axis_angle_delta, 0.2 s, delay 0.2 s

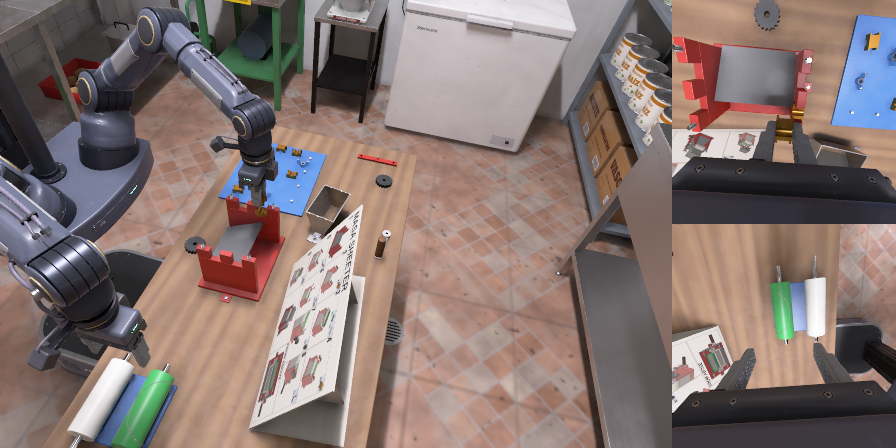R 530 -441 233, 0 0 -100, -100 -3 0, 75. L 580 21 182, 0 0 -100, -4 100 0, 20. Base. Camera 908 -680 933, -13 67 -73, 96 27 8

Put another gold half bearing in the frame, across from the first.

right position: 0.0 0.0 0.0
left position: 0.2 -6.4 0.1; rotation: -0.84 -0.53 0.09 0.1; gripper: 0.0
